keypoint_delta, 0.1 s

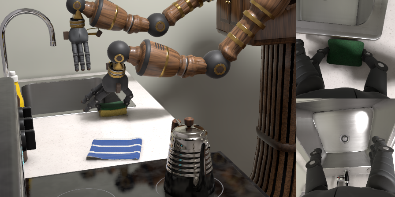R -287 440 1948, 0 100 0, 26 0 -96, 126, tips 0 -75 145, 23 74 147, 0 74 147, -23 74 147. L -144 541 1686, -16 91 38, 96 5 29, 76, tips 0 47 145, 23 -100 131, 0 -46 147, -23 -100 131. Camera 570, -1 29 96, 100 3 0

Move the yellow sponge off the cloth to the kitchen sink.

R500500500 L499500499487498495515500504t500499500i500499500m500502500r500499500
